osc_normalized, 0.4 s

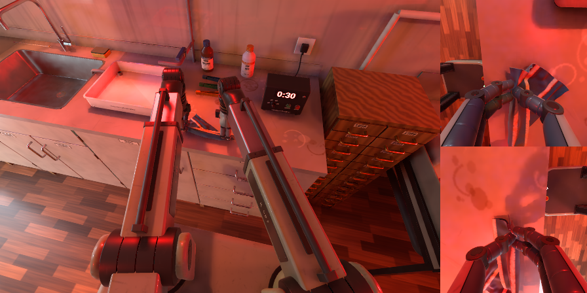R 548 100 951, 0 0 -100, -100 -1 0, 0, tips 0 -6 145, 12 7 147, -12 3 145. L 549 285 957, 0 0 -100, 100 -3 0, 0, tips 0 6 144, 12 -7 145, -12 -7 145. Camera 31 16 1615, 56 12 -82, 21 -98 0

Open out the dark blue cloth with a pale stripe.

[-0.042, 0.000, -0.035, 0.000, 0.000, 0.000, 1.00, 0.000, 0.000, 0.000, 0.000, 0.000, 0.000, 0.000, 0.000, 0.000, -0.033, -0.006, -0.033, 0.000, 0.000, 0.000, 1.00, 0.000, 0.000, 0.000, 0.000, 0.000, 0.000, 0.000, 0.000, 0.000]
